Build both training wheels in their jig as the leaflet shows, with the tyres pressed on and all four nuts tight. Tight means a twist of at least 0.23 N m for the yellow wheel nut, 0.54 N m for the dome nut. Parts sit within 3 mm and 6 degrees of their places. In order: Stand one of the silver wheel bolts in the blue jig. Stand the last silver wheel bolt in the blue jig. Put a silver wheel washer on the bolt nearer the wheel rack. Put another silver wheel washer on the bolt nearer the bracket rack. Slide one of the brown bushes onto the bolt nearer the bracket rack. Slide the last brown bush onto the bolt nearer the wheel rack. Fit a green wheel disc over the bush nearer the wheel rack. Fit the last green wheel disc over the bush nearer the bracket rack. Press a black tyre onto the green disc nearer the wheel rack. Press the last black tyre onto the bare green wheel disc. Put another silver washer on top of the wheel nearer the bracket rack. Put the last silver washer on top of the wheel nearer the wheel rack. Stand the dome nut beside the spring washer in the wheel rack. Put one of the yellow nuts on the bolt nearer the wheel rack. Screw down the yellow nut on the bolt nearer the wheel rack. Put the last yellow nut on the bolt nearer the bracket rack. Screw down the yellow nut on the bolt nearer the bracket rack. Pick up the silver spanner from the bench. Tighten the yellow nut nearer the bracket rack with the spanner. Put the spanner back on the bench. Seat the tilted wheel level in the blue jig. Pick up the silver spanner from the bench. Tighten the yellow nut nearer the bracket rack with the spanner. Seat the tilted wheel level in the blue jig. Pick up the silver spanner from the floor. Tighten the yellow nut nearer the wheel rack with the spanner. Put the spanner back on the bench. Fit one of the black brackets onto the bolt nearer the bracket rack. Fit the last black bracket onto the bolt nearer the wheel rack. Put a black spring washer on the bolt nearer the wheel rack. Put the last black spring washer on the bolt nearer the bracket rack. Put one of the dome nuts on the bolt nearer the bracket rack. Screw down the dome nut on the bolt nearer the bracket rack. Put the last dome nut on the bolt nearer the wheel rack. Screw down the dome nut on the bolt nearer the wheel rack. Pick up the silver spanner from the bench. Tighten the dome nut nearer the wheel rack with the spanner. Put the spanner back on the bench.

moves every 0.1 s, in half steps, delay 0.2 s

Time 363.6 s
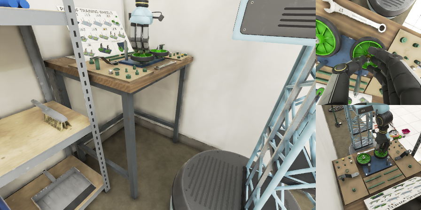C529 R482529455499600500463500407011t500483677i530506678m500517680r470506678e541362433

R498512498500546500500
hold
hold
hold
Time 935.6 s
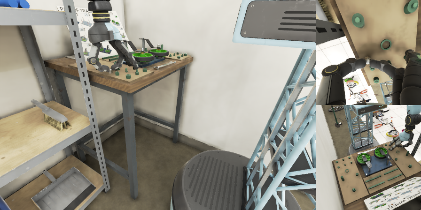C529 R453544409505600503579494561008t500481658i530607670m500513660r470606671e496376371

hold
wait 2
R502488500
R502478500
R502472500
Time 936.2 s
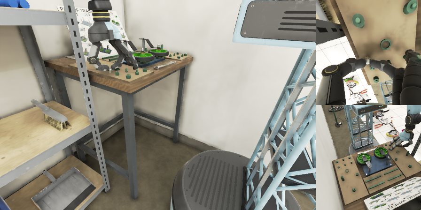C529 R453544409505600503579494561008t500481658i530607670m500513660r470605671e497375370

R502472502
R507464507
R513454515
R516450520
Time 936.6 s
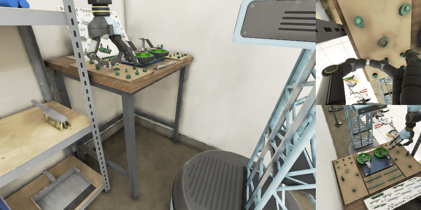C529 R453538410505600503579494561008t500481658i530607670m500513660r470605671e501371369

R518452524
R526462534500508498500
R535470548500516498500
R540474557500520498500
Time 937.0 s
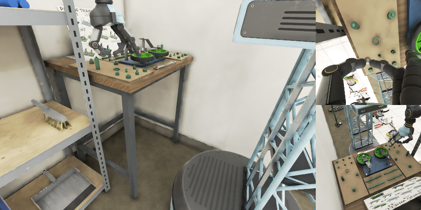C529 R456528414504600503579495561008t500481658i530607670m500513660r470605671e507365370

R539472559500518500500
R541472557500518500500
R541476559500520500500
R542484564500520498500e518490532
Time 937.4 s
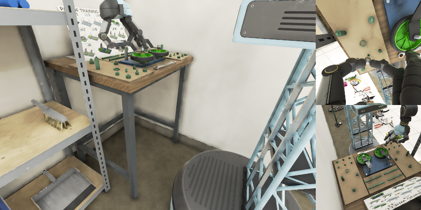C529 R464523425505600503586494550008t500481658i530607670m500513660r470605671e512362375

R543492570500518498500
R544496574500518500500
R542496576500518500500
R542498574500518500500
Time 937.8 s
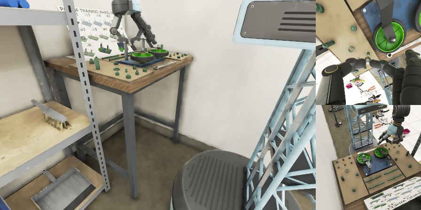C529 R473520438506600502592494538008t500481658i530607670m500513660r470605671e515360382

R541500569502516500500
R534508552502510500500
R520516533500504498500
R507516514
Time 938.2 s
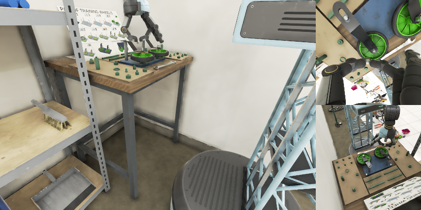C529 R481520453505600501596494526008t500481658i530607670m500513660r470605671e515361390

R503512505
R502506498
R500506498
R500504500
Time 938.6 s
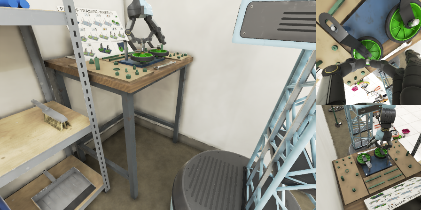C529 R483522456506600501596494526008t500481658i530607670m500513660r470605671e513363392

hold
R500500500
hold
hold
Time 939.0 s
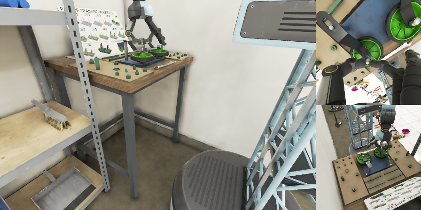C529 R483523456506600501596494526008t500481658i530607670m500513660r470605671e513363392

hold
R502502498
R502504498
R502506498
R502506500
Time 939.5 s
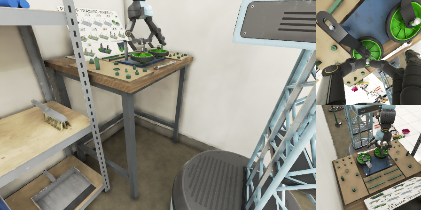C529 R483524455506600501596493526008t500481658i530607670m500513660r470605671e513364392

hold
R500502500
hold
hold
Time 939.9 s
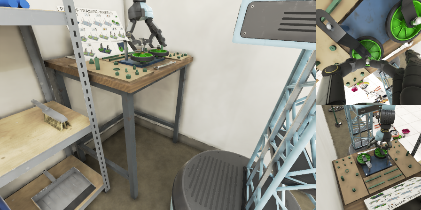C529 R483525455506600501596493526008t500481658i530607670m500513660r470605671e513364393

hold
R500500500
R500502500
R500504500
R500504500
R500504500
R500504500
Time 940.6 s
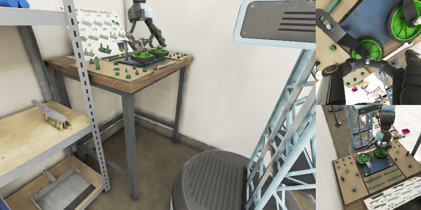C529 R483525455506600501596493526008t500481658i530607670m500513660r470605671e512364393

R500504500
R500504500
hold
hold
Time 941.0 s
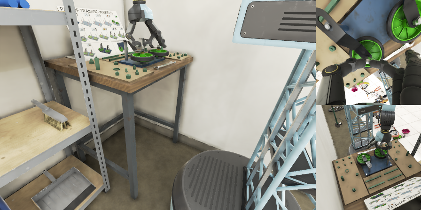C529 R483526455506600501596493526008t500481658i530607670m500513660r470605671e512365393

hold
R500500500
R500502500
hold
hold
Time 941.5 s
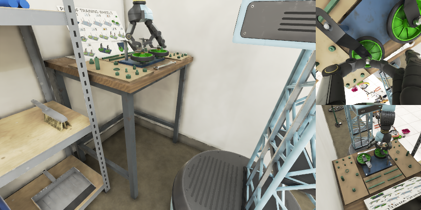C529 R483526455506600501596493526008t500481658i530607670m500513660r470605671e511365393

hold
Rt500502499m500498499
Rt500500499m500499500
Rt500499500m500501500
hold
Rt500498500m500502500
Rt500498500m500502500
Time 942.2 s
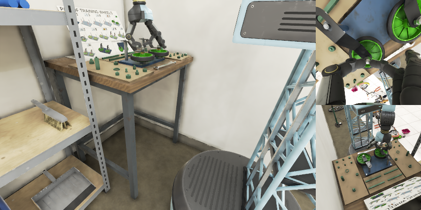C529 R483527455506600501596493526009t500481658i530607670m500513660r470605671e511365393

Rt500495500i500504497m500506500r500505497
Rt500492500i500510493m500509500r500511493
Rt500494500i500513490m500509500r500513492
Ri500512491r500512492
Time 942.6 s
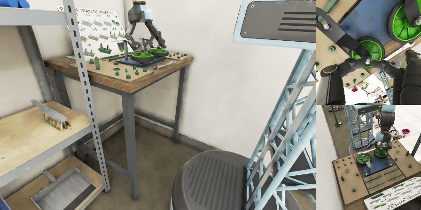C529 R483527455506600501596493526019t500477658i530611668m500519660r470609668e511365393

Ri500508493r500510493
Ri500505496r500506495
hold
Ri500502498r500502498
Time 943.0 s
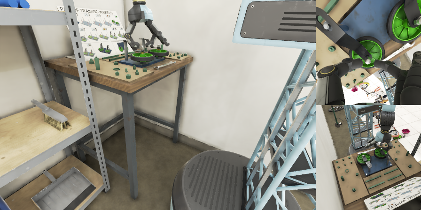C529 R483527455506600501596493526028t500473658i530623659m500525660r470623659e511365393

hold
hold
Ri500504497r500503497
Ri500503497
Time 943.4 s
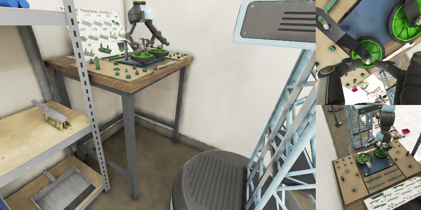C529 R483527455506600501596493526028t500473658i530621660m500525660r470622659e511365393

Ri500504497
Ri500501499
hold
R500498500500498502500
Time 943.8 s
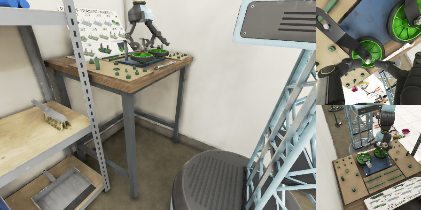C529 R483527455506600501596493526028t500473658i530626656m500525660r470622659e511365393

R500486500500486502500i500502498
R502474500500470500500t500499500m500502500
R500474500500464500500t500497500m500503500
R500486498500464502500t500499500m500501500
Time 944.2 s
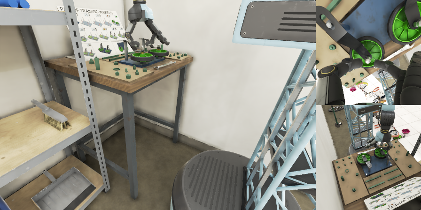C529 R483524455506600502593494535029t500473658i530622659m500525660r470622659e514363393

R500494500497466504500t500496500m500504500
R500494500497466504500t500499500m500501500
R500494502497466504500t500495500m500504500
R498494500497466504500t500499500m500500499
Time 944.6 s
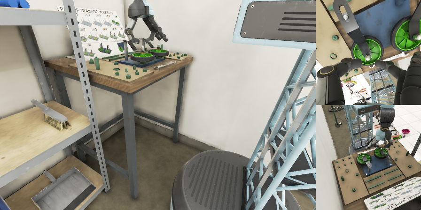C529 R483522455503600502582496557035t500470658i530623659m500528661r470622659e519360396

R500494500498466502500t500496500m500503500
R500492502498466502500t500499500m500501500
R500494500497466504500t500496500m500504500
R502494502497470504500t500493503m500507503
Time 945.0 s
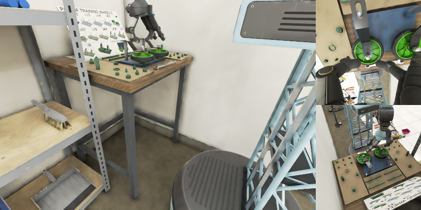C529 R483521455502600501565498576039t500468658i530623659m500530660r470622659e523359399

R502496502498480502500t500490509m500510509
hold
hold
R500500498t500496503
